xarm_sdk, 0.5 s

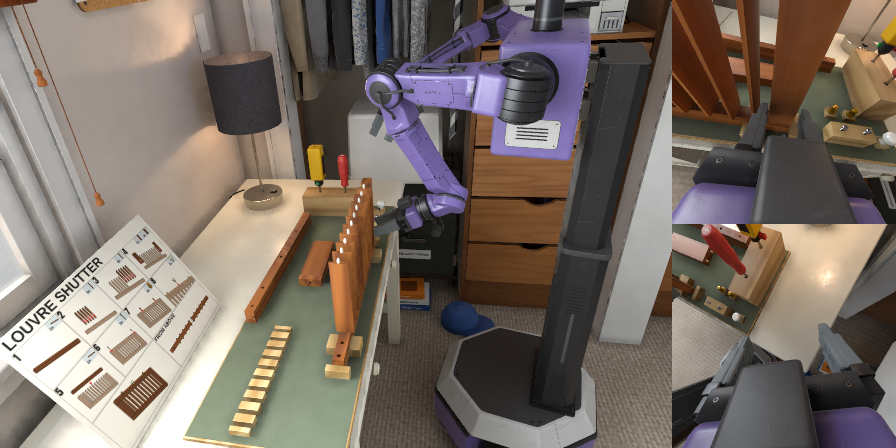R 532 -210 201, 32 50 -81, 76 -64 -10, 94. L 402 186 90, 88 21 -43, 23 -97 -1, 44. Base. Camera 5 1208 746, 40 -77 -50, -91 -41 -9
right.set_servo_cartesian([532.0, -209.7, 201.5, -173.3, -35.8, 45.9])
right.set_gripper_position(850)
left.set_servo_cartesian([401.7, 185.8, 90.4, -179.0, -64.8, 12.1])
left.set_gripper_position(400)
base.move(0.0, 0.0, 0.0)

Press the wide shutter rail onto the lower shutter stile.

right.set_servo_cartesian([532.0, -209.8, 201.5, -173.3, -35.8, 45.9])
left.set_servo_cartesian([381.4, 151.9, 97.3, -198.8, -51.8, 31.7])
left.set_gripper_position(653)
